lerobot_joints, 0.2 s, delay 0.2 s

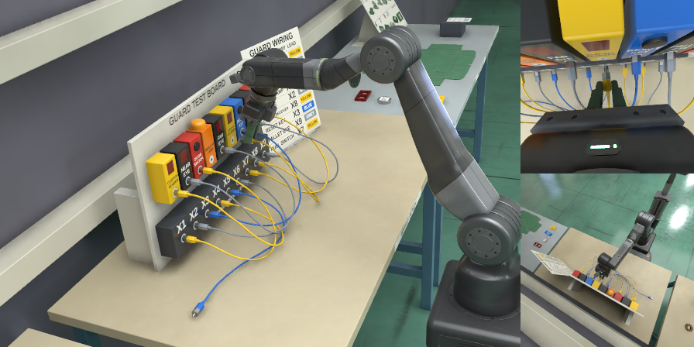R joints 10 39 55 4 64 -11, 710 -163 218, 37 0 -93, 0 -100 0, 15. Torso joints 380. Base. Camera -36 1201 914, 42 -78 -46, -90 -42 -10
{"j1.pos": 9.8, "j2.pos": 38.8, "j3.pos": 55.4, "j4.pos": 4.1, "j5.pos": 64.5, "j6.pos": -10.9, "grip.pos": 14, "t1.pos": 380.3, "forward.pos": 0.0, "left.pos": 0.0, "turn_left.pos": 0.0}

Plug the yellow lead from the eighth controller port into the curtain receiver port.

{"j1.pos": 9.6, "j2.pos": 38.9, "j3.pos": 55.5, "j4.pos": 4.0, "j5.pos": 63.9, "j6.pos": -10.8, "grip.pos": 0, "t1.pos": 380.3, "forward.pos": -0.1, "left.pos": 0.0, "turn_left.pos": 0.0}
